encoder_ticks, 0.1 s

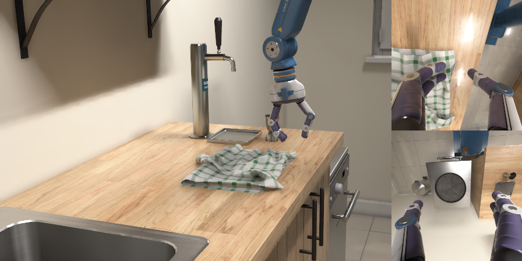R joints 165 1 84 -1 -79 -90, 532 -234 1334, 0 0 -100, 0 100 0, 126, tips 0 -75 146, 12 74 147, -12 74 147. L joints 137 24 116 -36 -32 23, 429 305 978, -15 -2 -99, -98 -9 15, 40, tips 0 29 145, 12 -28 147, -12 -28 147. Torso joints 838. Camera 76 1709 1340, 40 -88 -23, -91 -41 -4
3920,2063,3008,2034,1147,1021,126,0,-75,146,12,74,147,-12,74,147,3609,2316,3369,1636,1686,2309,40,0,29,145,12,-28,147,-12,-28,147,838

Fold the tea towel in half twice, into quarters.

3919,2061,3007,2035,1147,1021,126,0,-75,146,12,74,147,-12,74,147,3618,2357,3330,1604,1659,2325,41,0,29,145,12,-29,147,-12,-29,147,838
